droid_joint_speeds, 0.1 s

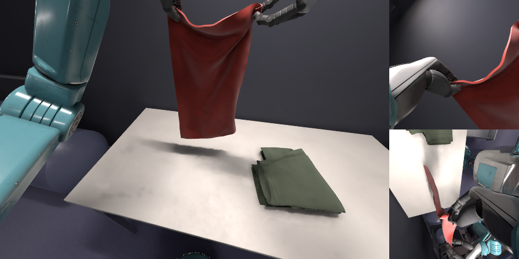R joints 133 30 -89 51 -45 99 12, 555 -159 1393, 61 67 -41, -64 11 -76, 0, tips 12 40 124, 21 52 125, 4 55 125. L joints 94 14 -39 96 28 -82 36, 602 48 1392, 67 -20 -71, -68 21 -70, 0, tips 16 -41 123, 20 -56 126, 4 -56 125. Torso joints 333. Base. Head 0 42. Camera 143 0 1395, 74 0 -67, 0 -100 0

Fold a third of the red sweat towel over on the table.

[-0.02, 0.02, 0.01, 0.04, -0.01, -0.02, 0.01, 1.00, 0.000, 0.000, 0.000, 0.000, 0.000, 0.000, 0.000, 0.000, 0.000, -0.02, 0.01, 0.00, 0.02, -0.01, 0.01, 0.01, 1.00, 0.000, 0.000, 0.000, 0.000, 0.000, 0.000, 0.000, 0.000, 0.000, 0.008, 0.000, 0.000, 0.00, 0.00, 0.00]
